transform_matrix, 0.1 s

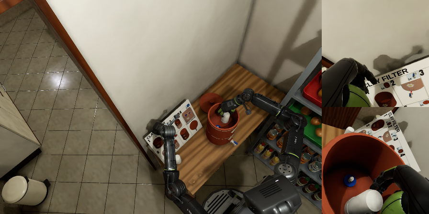R 497 -373 279, 0 0 -100, 58 81 0, 39, tips 13 19 124, 24 73 125, 6 72 125, -10 40 58, -21 40 53. L 679 23 370, -3 -14 -99, -98 -19 5, 30, tips 15 -16 124, 15 -77 125, 7 -44 74, -10 -40 66, -21 -39 59. Base. Camera 194 260 1645, 42 -23 -88, -67 -74 -13
right matrix: -0.814 0.581 -0.002 0.497 0.581 0.814 -0.003 -0.373 0.000 -0.004 -1.000 0.279; gripper: 0.039; thumb: 0.013 0.019 0.124; index: 0.024 0.073 0.125; middle: 0.006 0.072 0.125; ring: -0.010 0.040 0.058; little: -0.021 0.040 0.053
left matrix: 0.192 -0.981 -0.029 0.679 -0.972 -0.187 -0.141 0.023 0.133 0.055 -0.990 0.370; gripper: 0.030; thumb: 0.015 -0.016 0.124; index: 0.015 -0.077 0.125; middle: 0.007 -0.044 0.074; ring: -0.010 -0.040 0.066; little: -0.021 -0.039 0.059
base: 0.000 0.000 0.000

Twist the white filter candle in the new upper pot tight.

right matrix: -0.529 0.848 0.003 0.497 0.848 0.529 -0.006 -0.372 -0.006 0.000 -1.000 0.278; gripper: 0.024; thumb: 0.017 0.037 0.120; index: 0.023 0.065 0.124; middle: 0.006 0.064 0.123; ring: -0.010 0.041 0.057; little: -0.021 0.040 0.052
left matrix: 0.193 -0.981 -0.028 0.679 -0.972 -0.187 -0.141 0.023 0.133 0.055 -0.990 0.370; gripper: 0.029; index: 0.015 -0.078 0.125; ring: -0.010 -0.041 0.065; little: -0.022 -0.039 0.059
